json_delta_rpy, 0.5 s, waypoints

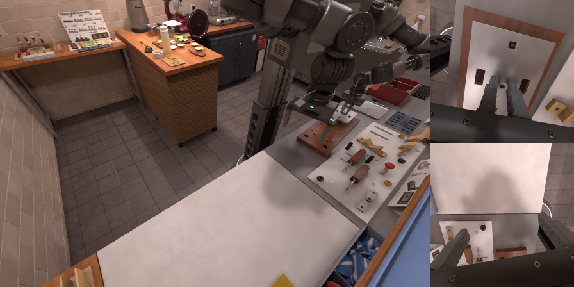R 431 -349 1187, 0 0 -100, -91 -42 0, 110. L 219 281 949, 1 -1 -100, 96 29 0, 16. Base. Camera 725 -798 1580, -64 29 -71, 40 91 0

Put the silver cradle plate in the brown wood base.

{"right": {"position": {"x": 0.5, "y": -1.5, "z": -0.7}, "rotation": {"roll": 0.1, "pitch": 0.0, "yaw": 0.0}}, "left": {"position": {"x": 3.4, "y": -3.1, "z": -5.8}, "rotation": {"roll": 0.1, "pitch": 0.0, "yaw": 0.0}, "grip": 0.00}}
